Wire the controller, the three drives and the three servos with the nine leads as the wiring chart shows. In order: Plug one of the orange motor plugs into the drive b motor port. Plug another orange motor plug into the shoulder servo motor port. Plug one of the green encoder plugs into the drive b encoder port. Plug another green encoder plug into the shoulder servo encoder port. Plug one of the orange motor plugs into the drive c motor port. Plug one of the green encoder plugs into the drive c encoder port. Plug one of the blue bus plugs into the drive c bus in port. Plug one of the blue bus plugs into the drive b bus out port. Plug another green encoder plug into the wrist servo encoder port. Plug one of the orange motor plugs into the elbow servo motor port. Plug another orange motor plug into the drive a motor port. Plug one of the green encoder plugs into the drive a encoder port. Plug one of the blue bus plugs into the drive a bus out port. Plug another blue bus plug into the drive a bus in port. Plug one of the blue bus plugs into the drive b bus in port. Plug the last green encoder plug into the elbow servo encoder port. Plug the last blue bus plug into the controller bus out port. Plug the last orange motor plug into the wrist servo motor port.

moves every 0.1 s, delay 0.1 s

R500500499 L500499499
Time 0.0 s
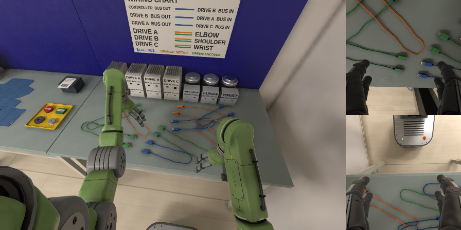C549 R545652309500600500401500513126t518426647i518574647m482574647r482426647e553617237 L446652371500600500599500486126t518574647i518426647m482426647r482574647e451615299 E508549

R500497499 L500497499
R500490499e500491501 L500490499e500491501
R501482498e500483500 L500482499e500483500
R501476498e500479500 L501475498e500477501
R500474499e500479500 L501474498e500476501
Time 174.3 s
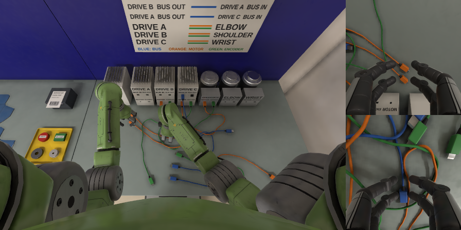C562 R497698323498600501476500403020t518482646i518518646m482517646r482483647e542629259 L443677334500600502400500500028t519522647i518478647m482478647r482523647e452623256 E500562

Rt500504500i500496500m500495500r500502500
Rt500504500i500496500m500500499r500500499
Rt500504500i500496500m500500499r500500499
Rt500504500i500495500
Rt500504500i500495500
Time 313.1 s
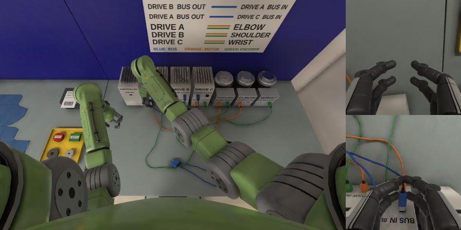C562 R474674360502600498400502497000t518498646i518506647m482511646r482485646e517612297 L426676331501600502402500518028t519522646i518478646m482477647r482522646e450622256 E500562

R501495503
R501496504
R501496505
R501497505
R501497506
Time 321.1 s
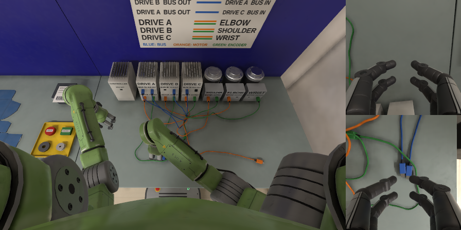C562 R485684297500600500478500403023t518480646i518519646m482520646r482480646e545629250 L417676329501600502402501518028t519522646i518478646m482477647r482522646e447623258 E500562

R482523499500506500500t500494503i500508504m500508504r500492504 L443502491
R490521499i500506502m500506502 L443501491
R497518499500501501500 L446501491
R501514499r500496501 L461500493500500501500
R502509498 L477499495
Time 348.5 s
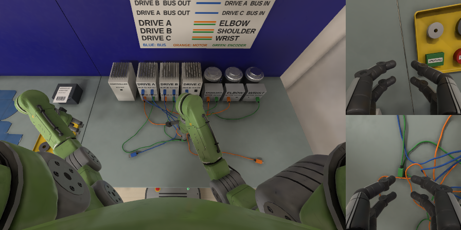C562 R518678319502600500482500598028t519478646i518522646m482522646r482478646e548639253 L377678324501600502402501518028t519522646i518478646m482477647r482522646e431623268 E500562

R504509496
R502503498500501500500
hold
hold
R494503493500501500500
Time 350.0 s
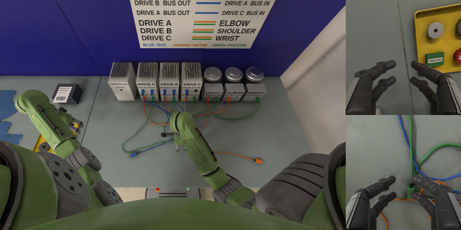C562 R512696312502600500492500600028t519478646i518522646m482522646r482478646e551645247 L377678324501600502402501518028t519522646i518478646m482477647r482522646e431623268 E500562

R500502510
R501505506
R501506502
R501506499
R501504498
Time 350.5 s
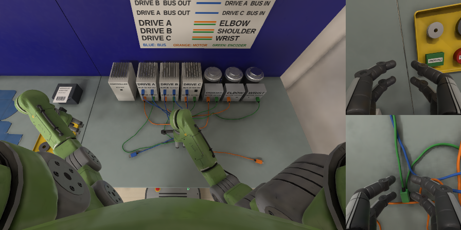C562 R512698316502600500492500600028t519478646i518522646m482521646r482478646e549645250 L377678324501600502402501518028t519522646i518478646m482477647r482522646e431623268 E500562

hold
hold
hold
Rt500502500i500498500m500498500r500502500
Rt500504500i500496500m500496500r500504500
Rt500504500r500504500
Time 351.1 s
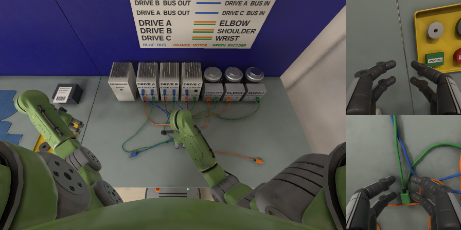C562 R512699316502600501492500600027t519479646i518522646m482521646r482478646e550645249 L377678324501600502402501518028t519522646i518478646m482477647r482522646e431623268 E500562

Rt500504500i500496500m500496500r500504500
Rt500504500i500496500m500496500r500505500
Rt500504500i500496500m500496500
Rt500504500i500496500m500496500r500505500
Rt500504500i500496500m500501500r500505500
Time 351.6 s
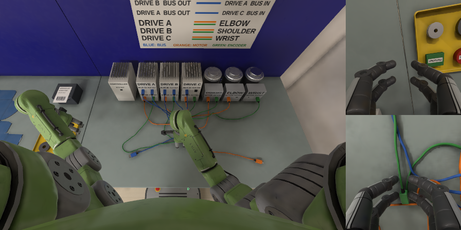C562 R512699316502600501492500600015t519485646i518516646m482516646r482484647e550645249 L377678324501600502402501518028t519522646i518478646m482477647r482522646e431623268 E500562

Rt500504500i500496500m500501500r500499500
Rt500504501i500496501r500499500
Rt500504500i500496500
Rt500505500i500495500m500499500
Rt500506500i500494500
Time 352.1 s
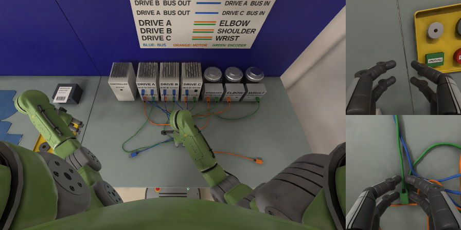C562 R512699316502600501492500600004t519491647i518511647m482517647r482484647e550645249 L377678324501600502402501518028t519522646i518478646m482477647r482522646e431623268 E500562

hold
Rt500507499i500493499
Rt500503499i500491499
Rt500516492i500479490m500482493r500518493
Rt499528483i500463476m500466481r500535481
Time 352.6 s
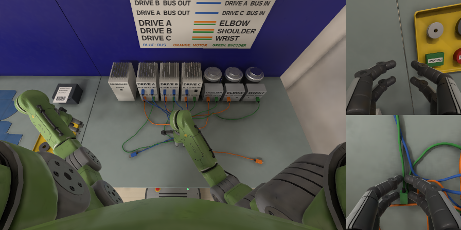C562 R512699316502600501492500600001t519492649i518510649m482517647r482484647e550645249 L377678324501600502402501518028t519522646i518478646m482477647r482522646e431623268 E500562

Rt499538473i500454461m500456469r500545468
Rt499537474i500454462r500543469
Ri500455463m500457470r500542470
Rt500534476i500458466
hold
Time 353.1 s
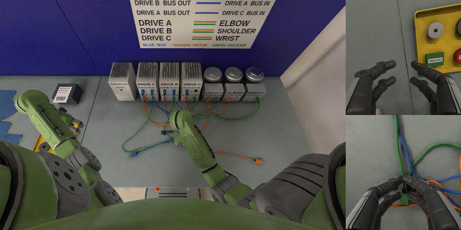C562 R512699316502600501492500600000t518495647i518505646m482514646r482488645e550645249 L377678324501600502402501518028t519522646i518478646m482477647r482522646e431623268 E500562

hold
R495498494
R490493489
R492478488
R498462492
R510454502499498500500
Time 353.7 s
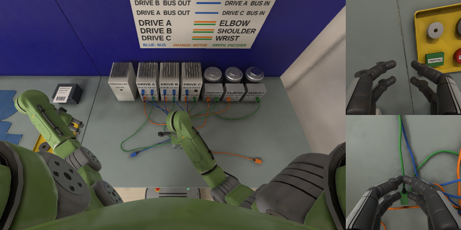C562 R509693312502600501492499600000t518495647i518505646m482514646r482488645e550645249 L377678324501600502402501518028t519522646i518478646m482477647r482522646e431623268 E500562

R520453512499495500500
R527456518499489500500
R530460520500484500500
R532464520500481499500
R533468520500479499500
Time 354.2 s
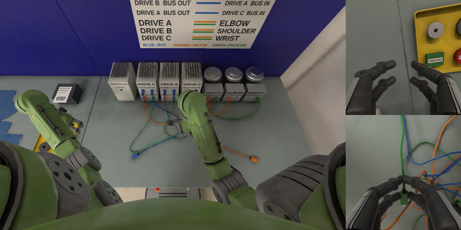C562 R520669320501600501473499596000t518495647i518505646m482514646r482488645e548637253 L377678324501600502402501518028t519522646i518478646m482477647r482522646e431623268 E500562

R535473520500477499500
R537479519500477499500
R539486518500477499500
R541492518500476500500
R542497517501475500500
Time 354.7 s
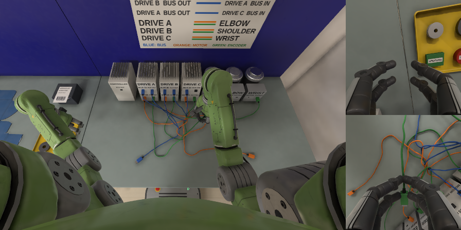C562 R538658330501600501439500579000t518495647i518505646m482514646r482488645e550623259 L377678324501600502402501518028t519522646i518478646m482477647r482522646e431623268 E500562

R542500516501475499500
R543501516501476499500
R543502516501476500500
R543504516501477500500
R544507516500478499500
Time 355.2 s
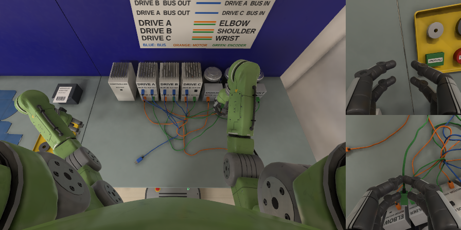C562 R563659340500600502408499539000t518495647i518505646m482514646r482488645e554620266 L377678324501600502402501518028t519522646i518478646m482477647r482522646e431623268 E500562

R545511516500479499500
R545514516501480499500
R544519515501484499500
R540520514501488499500
R529515510501493499500
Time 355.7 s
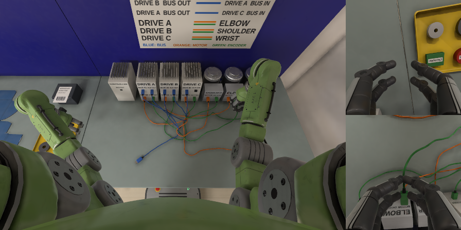C562 R587667349499600501400499505000t518495647i518505646m482514646r482488645e562619276 L377678324501600502402501518028t519522646i518478646m482477647r482522646e431623267 E500562

R517509505
R507504501
hold
hold
R500499499501500500500
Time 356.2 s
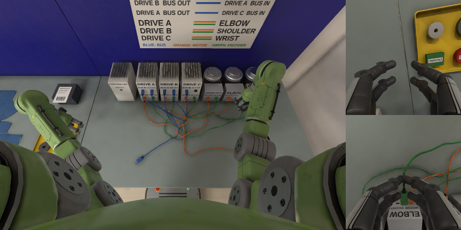C562 R593670352500600501400500501000t518495647i518505646m482514646r482488645e566620280 L377678323501600502402500518028t519522646i518478646m482477647r482522646e431623267 E500562

R500500500
hold
hold
hold
hold
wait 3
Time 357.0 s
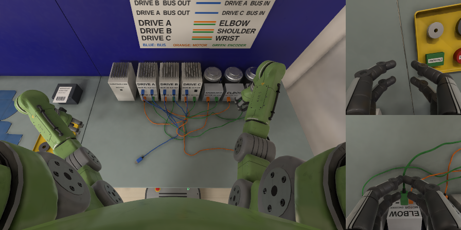C562 R593670352500600502400500501000t518495647i518505646m482514646r482488645e565620280 L377678324501600502402500518028t519522646i518478646m482477647r482522646e431623267 E500562

hold
hold
hold
hold
hold
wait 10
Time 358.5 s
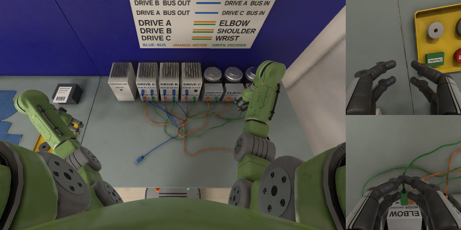C562 R593670352500600502400500501000t518496647i518505646m482514646r482488645e565620280 L377678324501600502402500518028t519522646i518478646m482477647r482522646e431623267 E500562

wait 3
R506510496
R512521495499500500500
R516530502
R517533512
R511528522
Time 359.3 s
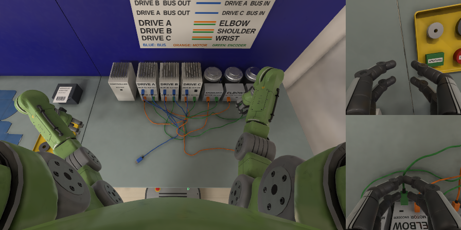C562 R598680353500600500400500500000t518496647i518505646m482514646r482488645e567622281 L377678324501600502402501518028t519522646i518478646m482477647r482522646e431623268 E500562

R504519529
R500510524
R500504514
R500501506
hold
